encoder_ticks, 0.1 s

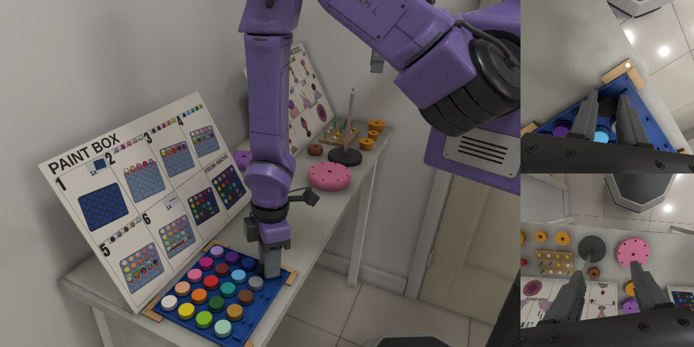R joints 137 43 63 122 -29 -96 67, 384 -127 1089, 0 0 -100, -50 87 0, 60. L joints 134 19 -18 132 -3 1 36, 303 360 804, 0 0 -100, -86 50 0, 27. Torso joints 765. Base. Camera -70 778 1335, 60 -63 -50, -73 -69 0
3609,2542,2761,3439,1719,958,2809,60,3571,2264,1847,3553,2019,2064,2458,27,765,0,0,2048

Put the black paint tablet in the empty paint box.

3609,2541,2761,3438,1719,957,2808,60,3567,2263,1850,3550,2020,2064,2459,41,765,0,0,2048
